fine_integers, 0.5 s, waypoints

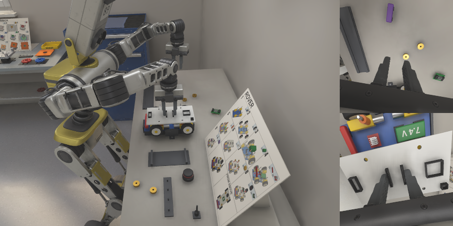R 396 5 143, 0 0 -100, 94 34 0, 33. L 330 360 182, 0 0 -100, 100 1 0, 26. Base. Camera 665 -789 753, -26 76 -59, 95 30 -3
39635,508,14309,17981,25711,-30,3307,32966,35997,18153,22033,22340,-20,2597,0,0,0

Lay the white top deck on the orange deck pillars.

38671,4669,12898,17982,25724,42,11,32974,35994,18167,22028,22334,-28,2597,-6,5,2
